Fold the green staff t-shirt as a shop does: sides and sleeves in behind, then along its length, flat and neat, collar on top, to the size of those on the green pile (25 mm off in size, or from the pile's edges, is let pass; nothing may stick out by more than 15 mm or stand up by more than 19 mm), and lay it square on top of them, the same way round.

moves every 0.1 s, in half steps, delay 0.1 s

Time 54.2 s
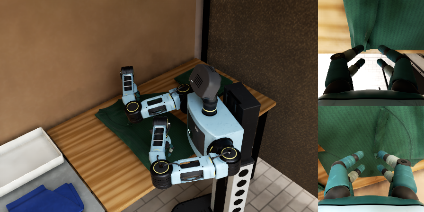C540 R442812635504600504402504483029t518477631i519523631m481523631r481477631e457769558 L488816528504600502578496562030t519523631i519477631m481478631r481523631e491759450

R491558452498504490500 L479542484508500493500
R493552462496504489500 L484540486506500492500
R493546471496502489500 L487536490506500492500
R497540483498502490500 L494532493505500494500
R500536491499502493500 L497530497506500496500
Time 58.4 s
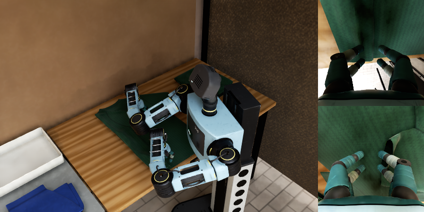C540 R456833628517599503403517485029t518477631i519523631m481523631r481477631e462780552 L491828531513599510577483561030t519523631i519477631m481477631r481523631e492768450

R519482502499500506500 L503480497494500508500
R517472501499500506500 L503476497494500508500
R514466502500500509500 L503472497494500508500
R508456506502498510500 L503468497494500508500
R507448510501496512500 L503466497494500508500
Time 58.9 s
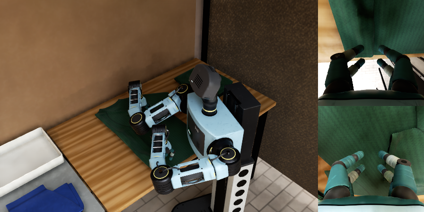C540 R459827629511599503402511485029t518477631i519523631m481523631r481477631e462778552 L491823531508600506578490562030t519523631i519477631m481477631r481523631e491764451

R501436512503496512500 L503462497492500507500
R501426513502496514500 L503460497491500509500
R496414518502496514500 L503458497493500510500
R494412519502496514500e477436518 L504460495494500508500
R496434514e482442512 L503472497496500505500
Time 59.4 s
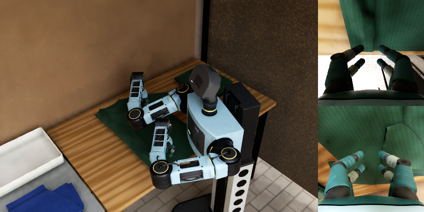C540 R458812632501600504402502482029t518477631i519523631m481523631r481477631e458770555 L492815530501600501578498562030t519523631i519477631m481477631r481523631e490758453

hold
L501496498
L501498498
hold
hold
B497499500
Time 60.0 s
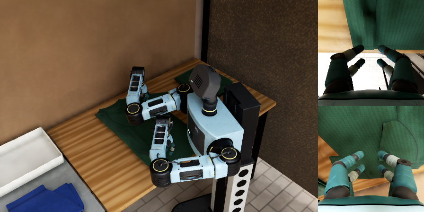C540 R457807633499600505402500482029t518477631i519523631m481523631r481477631e457765555 L492813530501600500578500562030t519523631i519477631m481477631r481523631e490757454

B489496501
B477491501
B465487501
B455483500
R505498502 B447480501
